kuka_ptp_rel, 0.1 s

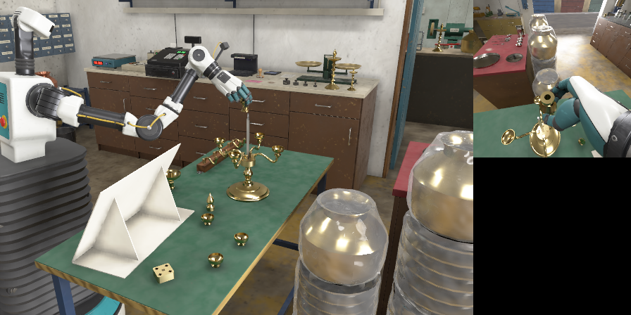R joints 69 40 78 -8 -103 81, 563 -627 392, 56 -12 -82, -22 -97 -2, 30, tips 15 22 124, 24 69 125, 6 66 125, -10 43 56, -22 42 51. Torso joints 238. Base. Camera -533 -1572 740, 69 62 -37, 67 -75 -1

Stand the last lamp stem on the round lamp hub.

PTP_REL {A1 0.26, A2 -1.09, A3 -0.97, A4 -1.18, A5 1.04, A6 0.31}
GRIP(15.4)
